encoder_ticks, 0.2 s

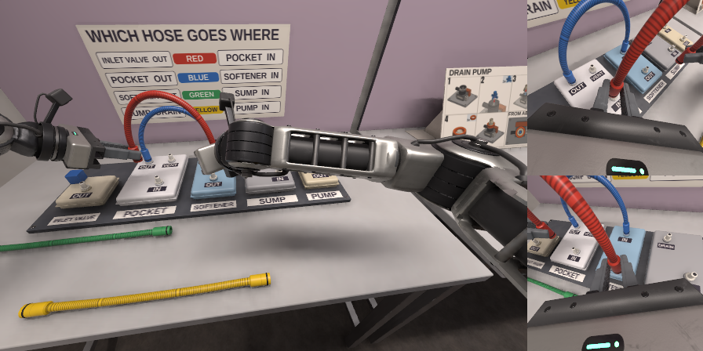R joints 81 13 -83 103 -147 69 62, 512 108 1007, 71 43 -56, 54 -84 4, 20. L joints 104 79 -108 99 -57 35 -42, 532 316 1005, 62 -55 -56, -68 -73 -4, 20. Torso joints 379. Base. Head 0 39. Camera 126 0 1264, 78 0 -63, 0 -100 0
2971,2191,1107,3221,379,2831,2756,20,3228,2943,819,3179,1403,2446,1575,20,379,0,0,2048,2047,2493

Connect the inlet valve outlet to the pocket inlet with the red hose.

2955,2141,1110,3176,334,2830,2796,0,3205,2953,833,3152,1461,2444,1528,0,379,0,0,2048,2047,2493
